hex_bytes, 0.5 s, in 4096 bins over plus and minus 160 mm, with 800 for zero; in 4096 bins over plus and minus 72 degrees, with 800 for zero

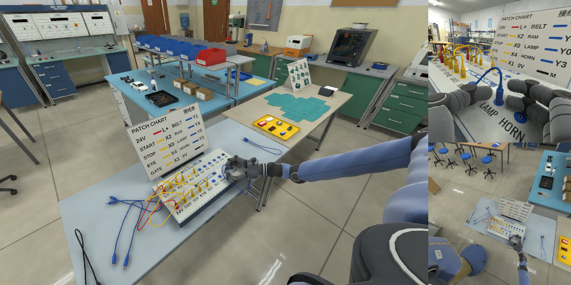R 60 681 633, -98 13 13, 13 -3 99, 22, tips 0 -23 159, 15 21 160, -15 21 160. Base. Head -23 38. Camera 751, 0 62 78, 100 0 0

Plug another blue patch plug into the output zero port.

8B280C67A7FE7E9800DC1800800800800800800800800800800800800800800
